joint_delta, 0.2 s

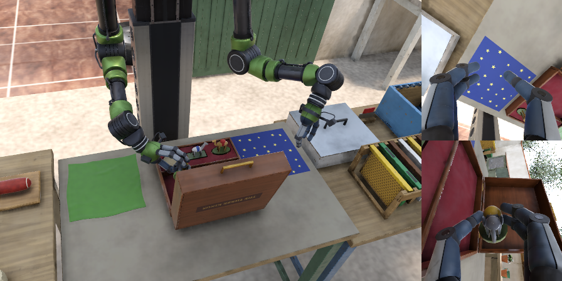R joints 3 -19 102 39 -61 -64, 464 -67 97, 64 76 -12, 11 7 99, 27, tips 0 -21 145, 12 23 146, -12 22 147. L joints 31 5 105 44 -103 101, 483 370 134, 9 0 -100, 50 -87 5, 40, tips 0 29 145, 12 -28 147, -12 -28 147. Torso joints 716. Base. Camera 1184 -293 985, -65 28 -71, 32 94 9

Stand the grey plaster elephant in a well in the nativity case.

R494485503539503589486t500515495i500488497m500487496 L500500500500500500499t500501500i500500500m500500500 B500500500
